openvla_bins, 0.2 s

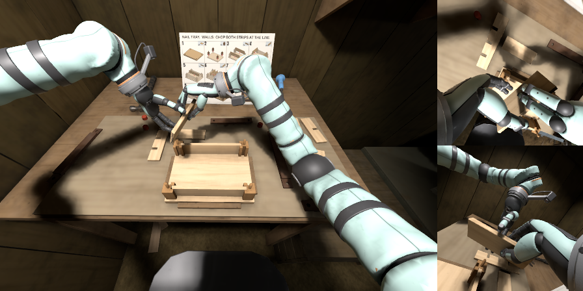R -92 -87 427, -48 71 52, -87 -47 -16, 4, tips 12 30 104, 20 46 106, 4 46 105. L -108 -68 410, 87 46 17, 41 -49 -77, 64, tips 12 -1 105, 20 -77 106, 5 -78 105. Base. Head 1 42. Camera 463, 0 -63 -77

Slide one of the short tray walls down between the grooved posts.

128 128 128 128 128 128 0 128 128 128 128 128 128 128 128 128 128 128 128 128 128 128 214 128 128 128 128 128 128 128 130 128 128 128 128 128 128
